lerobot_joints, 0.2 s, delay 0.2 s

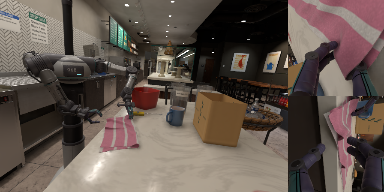R joints 94 -3 24 97 -43 56 -20, 353 68 884, 51 80 -31, 17 26 95, 28, tips 0 -20 96, 8 19 97, -8 19 97. L joints 79 61 68 104 17 28 -103, 425 221 888, 73 -22 -65, -62 19 -76, 0, tips 0 3 98, 8 -3 98, -8 -2 97. Torso joints 368. Camera 1007 -164 1176, -76 61 -22, 61 79 8
{"right_j1.pos": 94.0, "right_j2.pos": -3.3, "right_j3.pos": 23.9, "right_j4.pos": 97.3, "right_j5.pos": -43.0, "right_j6.pos": 56.0, "right_j7.pos": -19.8, "right_grip.pos": 34, "right_thumb_x.pos": 0.0, "right_thumb_y.pos": -20.1, "right_thumb_z.pos": 96.0, "right_index_x.pos": 7.6, "right_index_y.pos": 19.5, "right_index_z.pos": 96.6, "right_middle_x.pos": -7.6, "right_middle_y.pos": 19.3, "right_middle_z.pos": 97.0, "left_j1.pos": 78.9, "left_j2.pos": 60.7, "left_j3.pos": 67.5, "left_j4.pos": 103.6, "left_j5.pos": 16.8, "left_j6.pos": 27.5, "left_j7.pos": -103.2, "left_grip.pos": 0, "left_thumb_x.pos": 0.0, "left_thumb_y.pos": 2.6, "left_thumb_z.pos": 97.8, "left_index_x.pos": 7.6, "left_index_y.pos": -3.3, "left_index_z.pos": 98.4, "left_middle_x.pos": -7.6, "left_middle_y.pos": -1.6, "left_middle_z.pos": 97.0, "t1.pos": 367.9}

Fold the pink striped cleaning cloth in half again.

{"right_j1.pos": 91.5, "right_j2.pos": -6.1, "right_j3.pos": 25.3, "right_j4.pos": 98.1, "right_j5.pos": -36.6, "right_j6.pos": 59.4, "right_j7.pos": -24.7, "right_grip.pos": 48, "right_thumb_x.pos": 0.0, "right_thumb_y.pos": -26.1, "right_thumb_z.pos": 96.0, "right_index_x.pos": 7.6, "right_index_y.pos": 25.7, "right_index_z.pos": 96.6, "right_middle_x.pos": -7.6, "right_middle_y.pos": 25.7, "right_middle_z.pos": 97.0, "left_j1.pos": 78.9, "left_j2.pos": 60.7, "left_j3.pos": 67.5, "left_j4.pos": 103.6, "left_j5.pos": 16.8, "left_j6.pos": 27.6, "left_j7.pos": -103.3, "left_grip.pos": 0, "left_thumb_x.pos": 0.0, "left_thumb_y.pos": -18.1, "left_thumb_z.pos": 84.3, "left_index_x.pos": 7.6, "left_index_y.pos": 14.1, "left_index_z.pos": 88.8, "left_middle_x.pos": -7.6, "left_middle_y.pos": 12.1, "left_middle_z.pos": 89.0, "t1.pos": 367.9}
